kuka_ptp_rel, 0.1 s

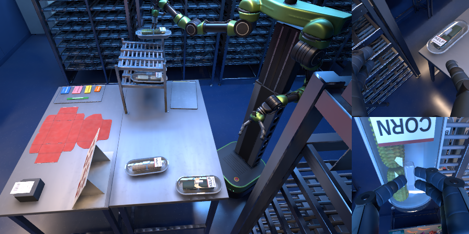R joints 64 71 51 -19 -91 -133, 403 -893 595, 22 2 -97, 38 92 10, 10, tips 0 -14 144, 12 13 146, -12 13 146. L joints -6 -43 140 11 -45 81, 381 246 324, 73 46 -51, 32 -88 -34, 116, tips 0 68 146, 12 -66 147, -12 -66 147. Torso joints 833. Base. Camera 1218 717 1289, -39 -61 -69, -84 54 0

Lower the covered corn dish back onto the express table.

R: PTP_REL {A1 0.65, A2 -0.52, A3 1.56, A4 0.31, A5 -0.84, A6 -0.83}
R: GRIP(0.0)
L: PTP_REL {A1 0.06, A2 0.07, A3 -0.04, A4 0.06, A5 -0.06, A6 -0.06}
L: GRIP(116.4)
